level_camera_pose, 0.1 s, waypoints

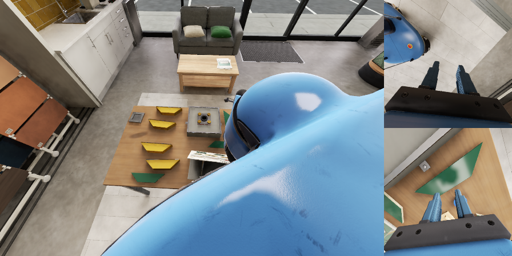R 312 780 605, 0 100 0, 44 0 90, 32. L -440 821 -375, 0 100 0, -95 0 -33, 40. Base. Camera 854, 0 84 54, 100 0 0
R578695401500600500544500590032 L390705156500600500405500467040 B500500500

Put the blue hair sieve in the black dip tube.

R591697402500600500552500585032 L390705156500600500405500468040
